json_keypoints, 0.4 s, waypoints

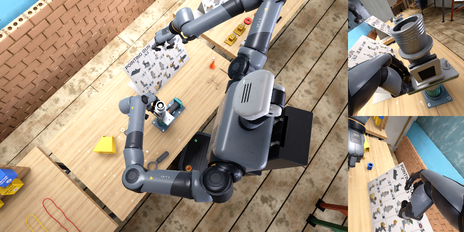R 470 -370 334, 0 0 -100, 94 34 1, 16, tips 17 24 108, 26 68 109, 6 44 75, -13 40 66. L 449 -96 181, -16 6 -98, 29 96 1, 15, tips 17 -32 123, 25 -65 124, 6 -63 123, -13 -40 60. Base. Camera 229 252 1302, 8 -28 -96, -96 -28 0
{"right": {"points": [469.4, -370.5, 454.3, 453.2, -376.1, 334.2, 486.8, -364.1, 334.4], "thumb": [17.2, 23.6, 108.0], "index": [25.9, 68.0, 109.1], "middle": [5.6, 43.6, 74.7], "ring": [-13.1, 40.4, 66.4]}, "left": {"points": [469.0, -102.7, 298.7, 454.4, -79.0, 180.6, 444.3, -112.9, 180.4], "thumb": [17.1, -32.2, 122.6], "index": [25.2, -65.3, 124.1], "middle": [5.6, -62.8, 123.3], "ring": [-13.2, -40.3, 60.1]}, "base": [0.0, 0.0, 0.000]}

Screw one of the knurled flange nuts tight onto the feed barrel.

{"right": {"points": [469.2, -370.8, 454.1, 453.1, -376.4, 334.0, 486.5, -364.4, 334.2], "thumb": [17.2, 23.3, 108.1], "index": [26.1, 67.7, 109.3], "middle": [5.6, 43.6, 74.8], "ring": [-13.3, 40.0, 65.9]}, "left": {"points": [457.6, -115.3, 300.0, 457.5, -91.9, 181.9, 439.5, -101.2, 181.8], "thumb": [17.6, -40.0, 120.1], "index": [25.2, -60.8, 123.2], "middle": [5.6, -58.9, 121.8], "ring": [-13.2, -40.8, 58.5]}, "base": [-0.1, 0.0, 0.000]}
